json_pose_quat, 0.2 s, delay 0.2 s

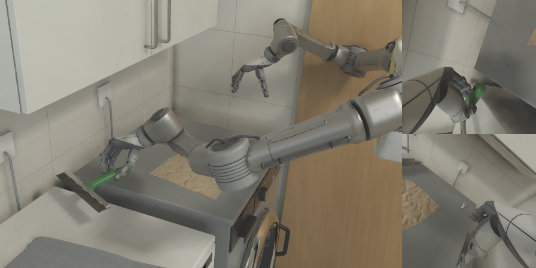R 596 -316 205, 0 0 -100, 100 0 0, 104, tips 9 -10 133, 25 112 135, 7 113 135, -11 113 131. L 827 248 83, 22 50 -84, -95 30 -7, 24, tips 16 -32 133, 24 -71 134, 8 -73 136, -11 -65 131. Camera 135 1238 787, 35 -83 -43, -91 -40 4
{"right": {"position": [0.596, -0.316, 0.205], "rotation": [0.001, -0.707, -0.707, 0.000], "gripper": 0.104, "thumb": [0.009, -0.010, 0.133], "index": [0.025, 0.112, 0.135], "middle": [0.007, 0.113, 0.135], "ring": [-0.011, 0.113, 0.131]}, "left": {"position": [0.827, 0.248, 0.083], "rotation": [0.247, -0.575, 0.768, 0.138], "gripper": 0.024, "thumb": [0.016, -0.032, 0.133], "index": [0.024, -0.071, 0.134], "middle": [0.008, -0.073, 0.136], "ring": [-0.011, -0.065, 0.131]}}

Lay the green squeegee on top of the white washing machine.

{"right": {"position": [0.595, -0.316, 0.205]}, "left": {"position": [0.827, 0.318, 0.081], "rotation": [0.233, -0.683, 0.668, 0.181], "gripper": 0.009, "thumb": [0.014, -0.068, 0.117], "index": [0.023, -0.054, 0.129], "middle": [0.006, -0.049, 0.124], "ring": [-0.011, -0.066, 0.131]}}
